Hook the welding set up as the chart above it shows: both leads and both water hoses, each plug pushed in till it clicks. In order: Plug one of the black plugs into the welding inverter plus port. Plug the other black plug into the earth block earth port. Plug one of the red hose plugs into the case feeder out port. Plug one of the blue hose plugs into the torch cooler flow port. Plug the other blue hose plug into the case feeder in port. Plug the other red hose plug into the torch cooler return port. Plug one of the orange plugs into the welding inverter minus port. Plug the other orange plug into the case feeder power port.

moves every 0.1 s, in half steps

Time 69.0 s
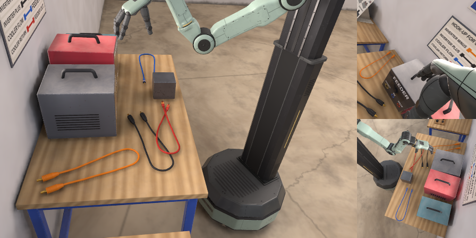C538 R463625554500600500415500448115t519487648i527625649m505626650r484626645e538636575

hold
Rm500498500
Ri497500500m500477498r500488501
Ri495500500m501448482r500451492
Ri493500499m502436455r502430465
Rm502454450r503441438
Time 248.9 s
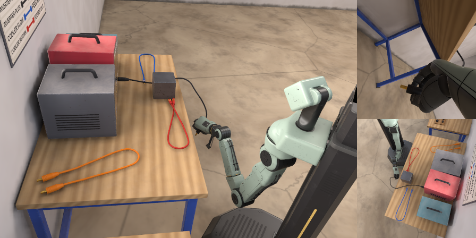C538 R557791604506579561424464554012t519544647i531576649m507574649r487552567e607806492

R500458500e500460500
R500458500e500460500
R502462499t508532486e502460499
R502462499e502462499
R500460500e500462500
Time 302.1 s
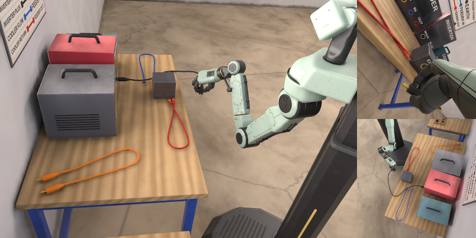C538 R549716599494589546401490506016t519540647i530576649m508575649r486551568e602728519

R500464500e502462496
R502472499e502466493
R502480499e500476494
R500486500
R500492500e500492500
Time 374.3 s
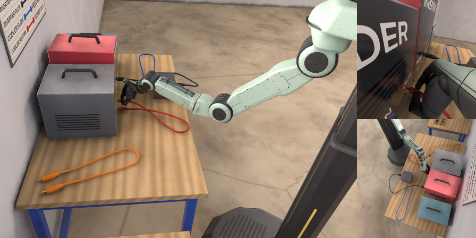C538 R445719560453588490481501598002t522540629i524568631m508554576r487552567e559675498

R493494498i503484490
R493496495i501482488
R492496494
hold
R492498497i503483489
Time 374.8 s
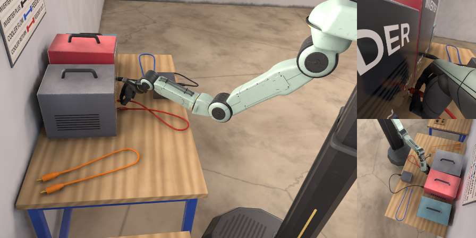C538 R444718560453588491482501598001t522541629i525569631m508554576r487552567e558674498

hold
R490496498
hold
hold
hold
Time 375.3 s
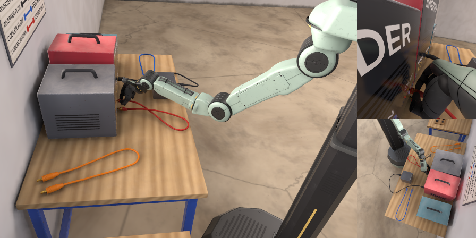C538 R444718560453588490481501598001t522541629i524569631m508554576r487552567e558674498

hold
R489498496t503519489i504481488
R486498496i504480487
R485496495t503520488
R485498495t504520489
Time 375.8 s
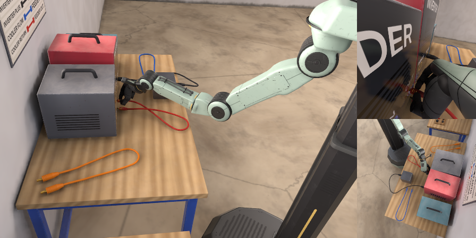C538 R444718560453588491482501598001t520541629i525569632m508554576r487552567e557673498

R485498495
R483498496
hold
R483498496
R483498496
R482498494
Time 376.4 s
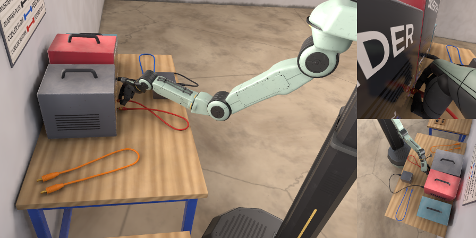C538 R443718560453588491482501598001t519541629i525569631m508554576r487552567e556672498

hold
R482498494
R483498496
hold
R483498496
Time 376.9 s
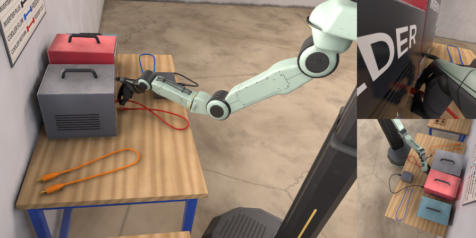C538 R442718559453588491482501598001t519541628i525569632m508554576r487552567e555672498

R482498494
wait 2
R483498496t506517490i504481488
R489498496t506516491i503482489
R496498498t506515492i504483490
R502498499i503484491
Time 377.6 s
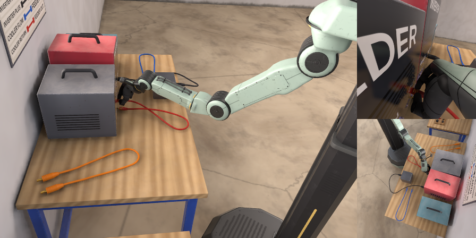C538 R442718559453588491482501598001t519541628i525569632m508554576r487552567e556672498

R507498499t505514493i503485491
R510498499
R507498499t502513493
R509498498i498485490
R507498499502500499500
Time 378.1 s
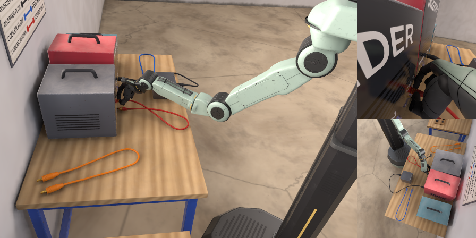C538 R443718559452587491482501598001t522541629i529569633m508554576r487552567e557673498

hold
R506502500
hold
R508500501499500498500
hold
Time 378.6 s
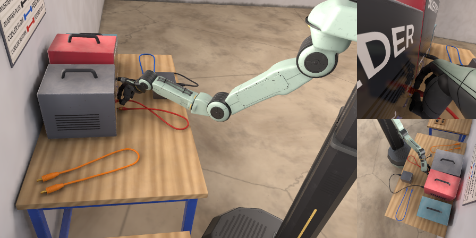C538 R443718560453588491482500598001t522541629i528569632m508554576r487552567e557673498

hold
R503498500500500500500
hold
R503498500
R503498500
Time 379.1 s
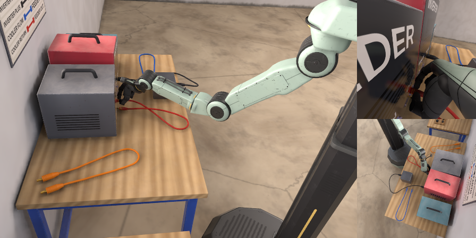C538 R443718560453588491483501598001t522541629i528569632m508554576r487552567e556673498

R500498500
hold
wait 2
Rt502510495i499488493
R503500500t500504498i499495498
R506502500t500499500i501500500
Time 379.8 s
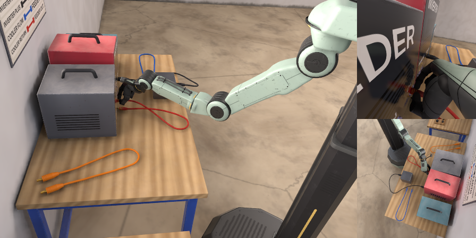C538 R443718560453588491483501598001t521541629i527569632m508554576r487552567e556673498

Ri501501500
Rt500499500i501502500
R503502500t500499500
Rt500497500i500503500
Rt500493501i499507500m500499503r500499503
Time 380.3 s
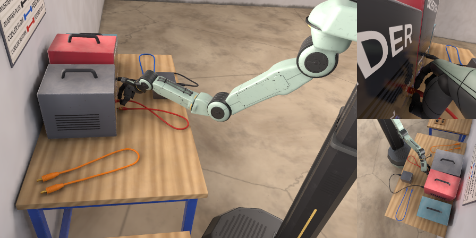C538 R444718560453588491482501598004t522539629i528571632m508554576r487552567e557673498

Rt500490500i497510499m500499507r500498507
Rt501490500i497510499m500500507r500497508
R500500500i497508499m500500507r500498508
Rt500499500i497504499m500500506
Rm500499505r500500503
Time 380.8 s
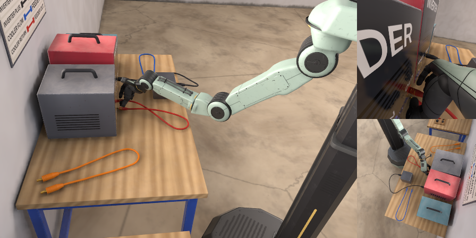C538 R444719560453588491482501598022t522528629i524584631m508553586r487548578e557673498

hold
Rm500500502r500500501
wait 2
R503496500
R506490500
R510482502
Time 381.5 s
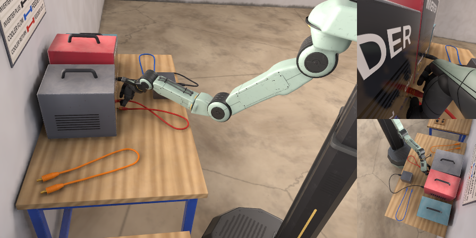C538 R444718560453588491482501598020t522529629i523584630m508553590r487548579e557674498

R514472501
R524460495
R535452486
R544458475
R548466467
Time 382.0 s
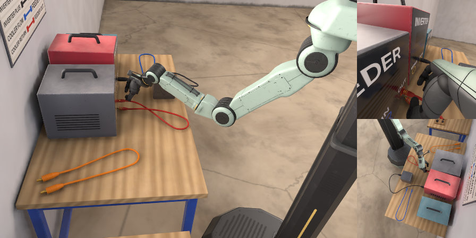C538 R452707557453588491483500598020t522529629i523584630m508553590r487548579e563679495

R544476462
R538484462
R523494475
R508500491
hold
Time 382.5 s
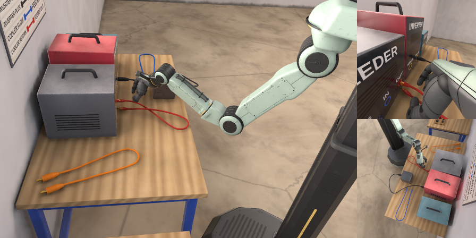C538 R461703549453588492483500598020t522529629i523584630m508553590r487548579e570684491

hold
R515502503500502497500i500499500
R535504504500504494500t501501500
R552512505502506490500t501503499i500498499m500500499
R562520507502508487500t500501500i500499500m499500500
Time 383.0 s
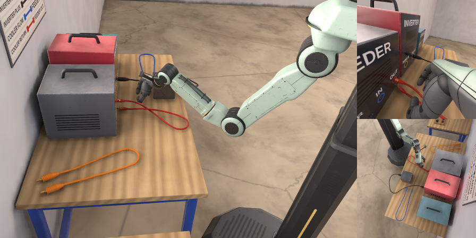C538 R468705550457590493485500599019t522530629i523583630m508553590r487548579e573686490

R563526506501510486500t500502499i500498499m500500499
R559528507501510486500t500505498i501495498m500500496r500500497
R553532507501510486500t500499500i500500501m501500500r500500501
R548534506502510487500t500503500i500497500m500499500r500500499
R544540505502508487500t500498501i500501501m500500503r500500502
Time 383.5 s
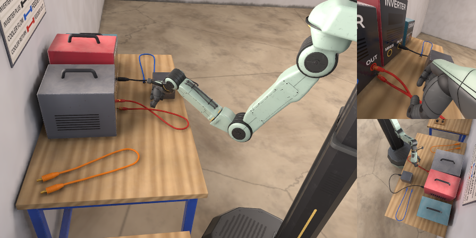C538 R484713552467595498495500600015t522532628i523580630m508552588r487548579e581690487

R539544503501506489500i500501500
R534550503499504490500
R525550502499502493500
R517542501500502494500
R511530501
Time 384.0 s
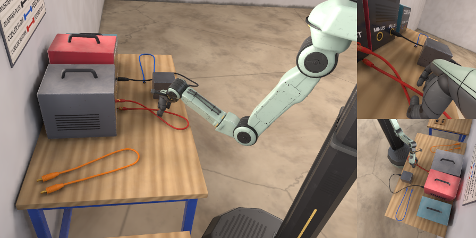C538 R493726553475597499499500600016t522531628i523581630m508553590r487548580e586692485

R506514500502502499500
hold
hold
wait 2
R499498498
hold
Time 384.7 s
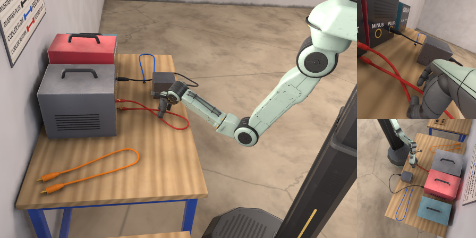C538 R493728553476597500499500600016t522531628i523581630m508553590r487548580e586692485

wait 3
R500498500t500501500i500499500
Rt500505500i500496500
hold
Ri501496500
Ri501496500
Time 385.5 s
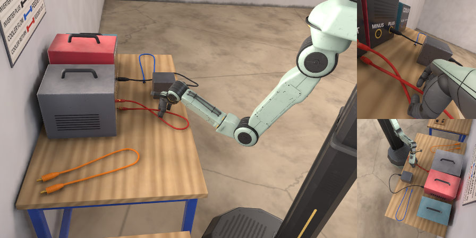C538 R493727553476597500499500600010t522536629i523577630m508553590r487548580e586692485

Rt500501500i501496500
Rt500502500i500496500
Rt500503500i500496500
Rt500503500i500496500
Ri500496500
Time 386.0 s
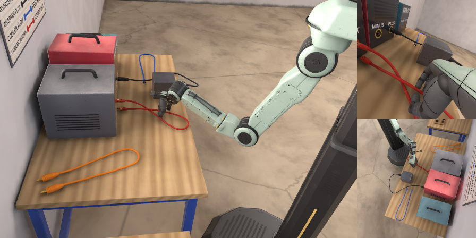C538 R493727553476597500499500600004t523539629i524571630m508553590r487548580e586692485

Rt500503500i501496500
Rt500503500i501496500
Rt500504500i501496500
Rt500504500i500496500
Rt500505500i500495500
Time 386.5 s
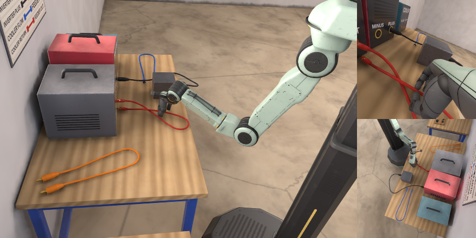C538 R493727553476597500499500600000t523542630i525567631m508553590r487548580e586692485

Rt500501499i500499499
Rt500505497i501495497m500500499r500500499
Rt501509495i502491495m500499496r500500496
Rt501511495i502489495
R502500499500498500500m500500496r500500496
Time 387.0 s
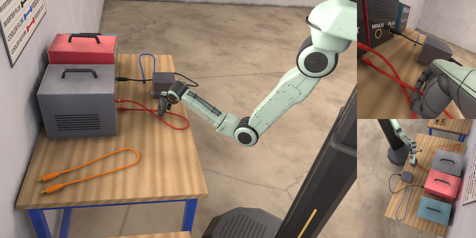C538 R493727553476597500499500600000t523543629i525566631m508552587r487548577e586692485

R503498495500494500500m500500496r500500497
R504496489500490500500m500500496r500500497
R506492482500482500500m500500496r500500497
R507486478500476500500m500500496r500501497
R509480479500474500500m500500496r500501497
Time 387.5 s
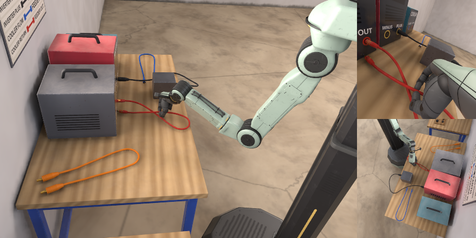C538 R495725549476597497486499599000t523543629i525565631m508552580r487549572e590694483

R509478479499476498500m500500496r500501497
R507470481500482500500m500501497r500501497
R507464481500486500500r500501498
R510456481497488500500m500502499r500502499
R510446484498490501500r500502499
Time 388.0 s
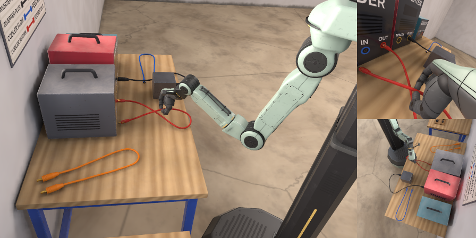C538 R497718544477597493470500595000t523543629i525565631m508553576r487550568e593695482

R508442488500490500500
R505440490499492498500
R500442497499500498500
R498444501500506500500
R498446501500508500500
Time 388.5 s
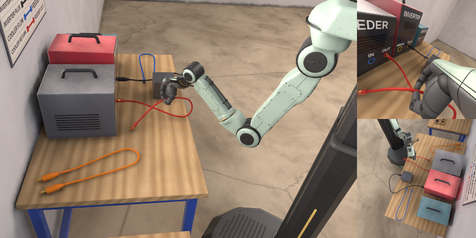C538 R498700541477597493467499594000t523543629i525565631m508554576r487552567e588693484

R498444501499510498500
R497444503499512498500
R497446505500510500500
R495450507500510500500
R495454507500510500500
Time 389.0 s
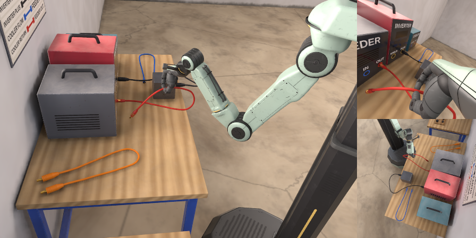C538 R498687542477597494475500597000t523543629i525565631m508554576r487552567e579689488

R494466505500506500500
R495476507500504500500
R498488504499502498500
R498496501
hold
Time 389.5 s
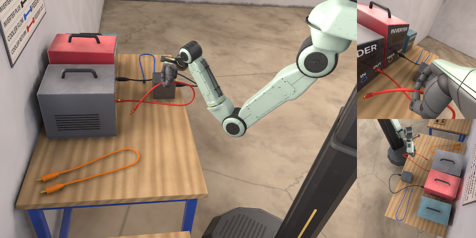C538 R497680544477597495480500598000t523543629i525565631m508554576r487552567e574686491

hold
hold
hold
hold
hold
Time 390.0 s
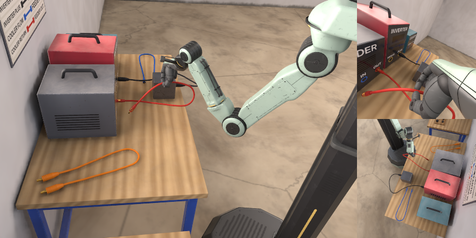C538 R497680544477597495480500598000t523543629i525565631m508554576r487552567e574686491

hold
hold
hold
hold
R501496507500504503500
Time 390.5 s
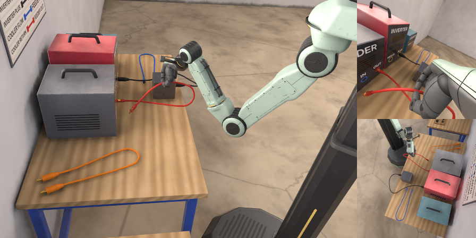C538 R497680544477597495480500598000t523543629i525565631m508554576r487552567e574686491

R500494516501510504500
R501492523501516507500
R499490527499520508500
R499492530499520508500
R501494528501520507500
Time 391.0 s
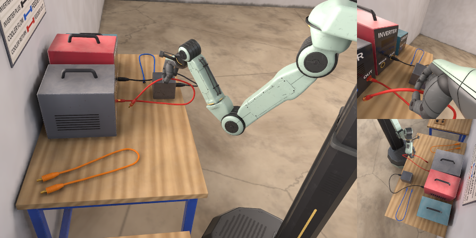C538 R496678550470595499495500600000t523543629i525565631m508554576r487552567e573685492

R501494526502520509500
R501496523501520510500
R503498521499522508500
R503500521501522507500
R504500520502520506500
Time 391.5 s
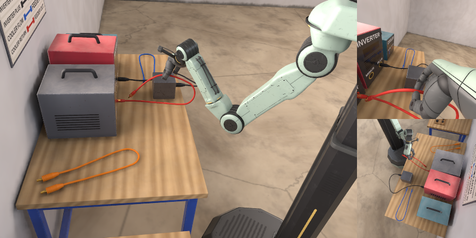C538 R496677557463593506516500599000t523543629i525565631m508554576r487552567e572684493

R502500517501520504500
R500502516501522502500
R500506513500524500500
R500508513500524500500
R502508511500522500500
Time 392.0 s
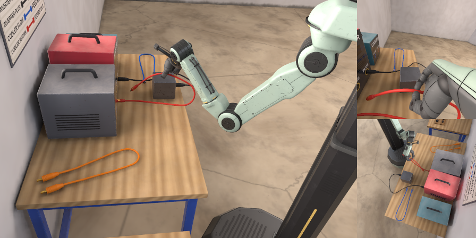C538 R497678562463592515536500593000t523543629i525565631m508554576r487552567e569683494

R502510511500522500500
R502512511500522500500
R502514511502522499500
R501518510502522499500
R499524511499518498500
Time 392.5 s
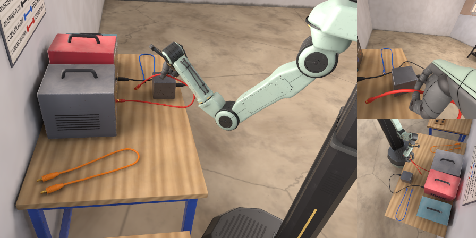C538 R497682566468592522555499583000t523543629i525565631m508554576r487552567e566681494

R499530511496514495500
R499536508496512495500
R498538507497510497500
R498534504497508497500
R500524503
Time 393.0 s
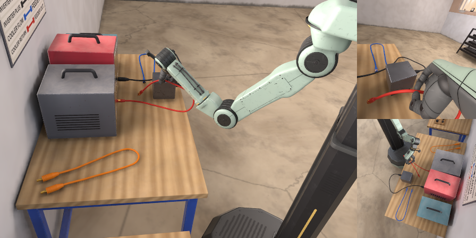C538 R497692568474594523565500576000t523543629i525565631m508554576r487552567e564679495

R500512503499502498500
hold
hold
hold
hold
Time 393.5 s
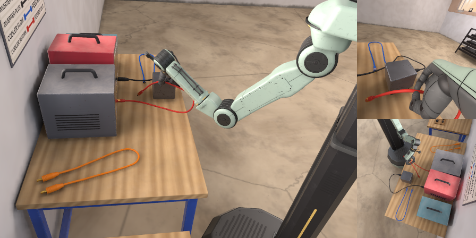C538 R497694569474594522565500576000t523543629i525565631m508554576r487552567e564679495

hold
hold
hold
R498510501500498500500
R496522501499496498500
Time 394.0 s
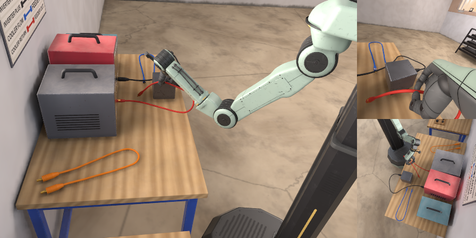C538 R497694569474594522565500576000t523543629i525565631m508554576r487552567e564679495

R493532504497494497500
R491540505497492497500
R492544507497492497500
R492544507497492497500
R492544507497492497500
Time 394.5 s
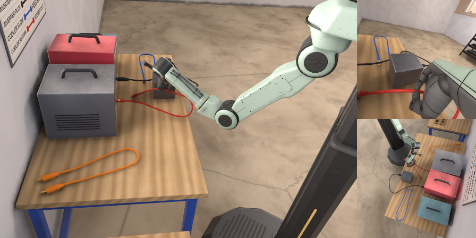C538 R495706570476596518559500581000t523543629i525565631m508554576r487552567e566680495

R494544505497492497500
R498542504497494497500
R500542503497494497500
R500544503497494497500
R500544503499496496500
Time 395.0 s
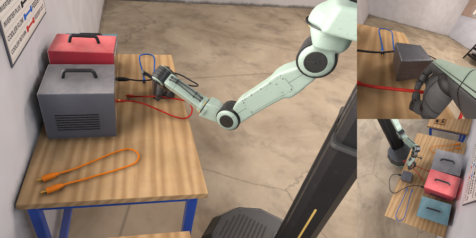C538 R494718571479597513554500584000t523543629i525565631m508554576r487552567e568681495

R498540501499496496500
R498536501497496497500
R500528500497496497500
R500518500
hold
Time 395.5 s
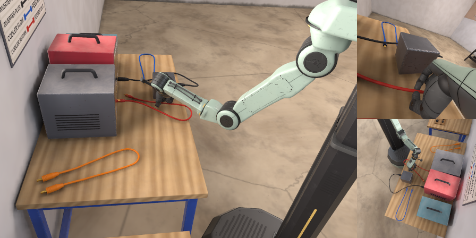C538 R494728571482598511551500586000t523543629i525565631m508554576r487552567e568681496

hold
hold
hold
hold
Rt501509495i501493495m500499501r500499501
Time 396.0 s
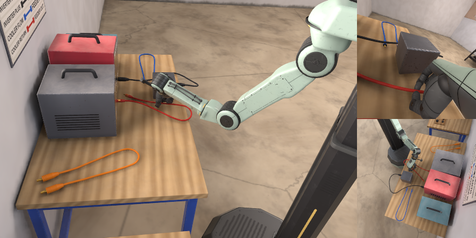C538 R494728571482598511551500586000t523543629i525565631m508554576r487552567e568681496

Rt500501498i500502498m500499506r500498505
Rt499492500i498511499m500500507r500496509
Rt500489500i498514500m500498510r500498508
Rt500489500i498512500m500499509r500499507
Rt500495500i499506500r500500504
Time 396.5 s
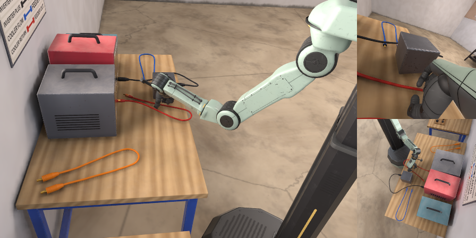C538 R494728571482598511551500586014t522533628i523580630m508552588r487549578e568681496

Ri500501500
Rr500500501
hold
R502498499
R502492499
R500484500
R500484500
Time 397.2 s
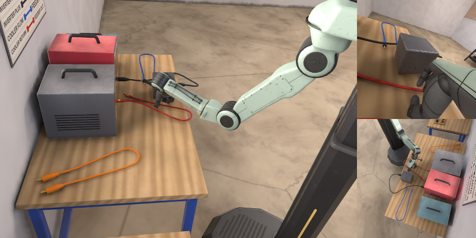C538 R494726571482598511551500586015t522532629i523580630m508552590r487548580e568681496

hold
hold
hold
R500480497500494500500
R499458496500488503500
